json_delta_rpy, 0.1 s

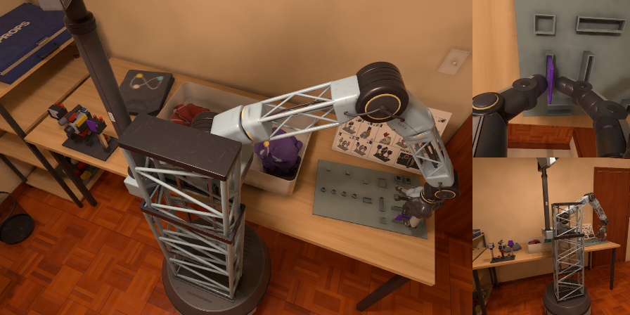R 261 -741 69, 9 1 -100, 99 13 9, 8, tips 0 -17 176, 30 121 160, 0 15 178, -30 125 157. Base. Camera -507 -310 1181, 57 22 -79, 36 -93 0

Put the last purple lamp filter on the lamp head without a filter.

{"arm": {"grip": 0.00, "thumb": {"thumb_x": 0.0, "thumb_y": 1.2, "thumb_z": 0.0}, "middle": {"middle_x": 0.0, "middle_y": -1.2, "middle_z": 0.0}}}
